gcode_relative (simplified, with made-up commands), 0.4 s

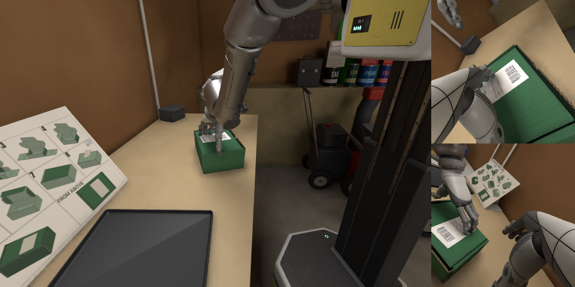R 478 -374 1043, 19 7 -98, 92 34 20, 104, tips 9 -10 133, 25 113 135, 6 112 135, -11 113 131. L 535 -163 922, 4 4 -100, -12 99 3, 104, tips 6 39 115, 25 -144 111, 5 -146 109, -17 -143 112. Camera 636 527 1263, -14 -89 -43, -98 17 -4

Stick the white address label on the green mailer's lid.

T1 G91 G1 X-0.1 Y-0.4 Z0.0 A0.0 B0.0 C0.0 S103.5
T2 G91 G1 X-16.3 Y-2.8 Z-1.1 A0.1 B-0.4 C0.1 S103.1
T2 M100 (index) 0.2 1.2 0.2
T2 M100 (middle) -0.3 -0.3 -1.1
